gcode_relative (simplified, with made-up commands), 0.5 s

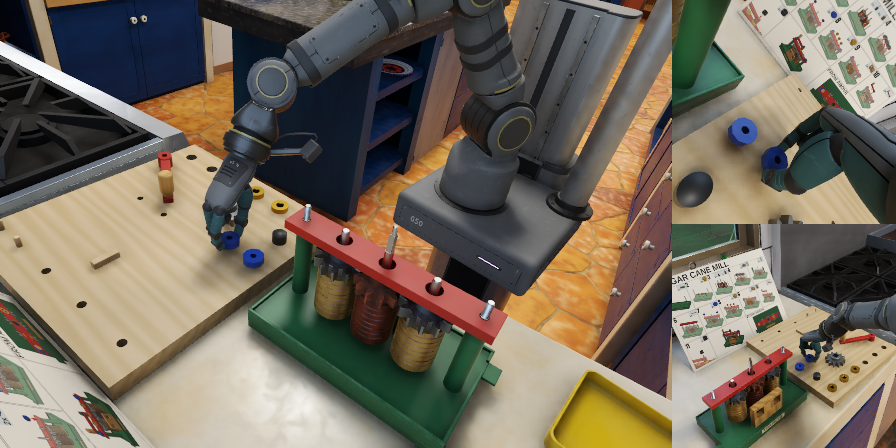R 547 -142 49, 0 0 -100, 98 18 0, 14, tips 12 20 104, 13 56 105, 5 38 52. Base. Camera 846 267 471, -63 -48 -61, -67 74 11

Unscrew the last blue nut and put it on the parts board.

G91 G1 X0.0 Y0.3 Z-5.5 A0.0 B0.0 C0.0 S0.0
